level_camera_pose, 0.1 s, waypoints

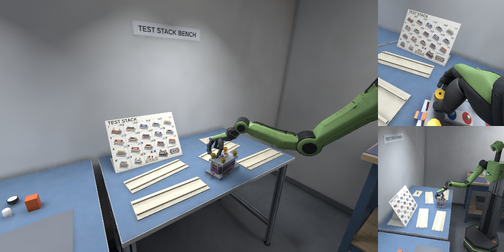R 135 446 833, -27 94 -20, -59 0 81, 36, tips 15 21 124, 24 72 125, 6 72 125, -10 40 66. Base. Camera 559, 0 32 95, 100 -1 0
R534612458473594480441500581036t500500500i500500500m500500500r500500500 B500500500

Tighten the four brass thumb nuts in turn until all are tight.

R534608459473594481441500581036m499500500
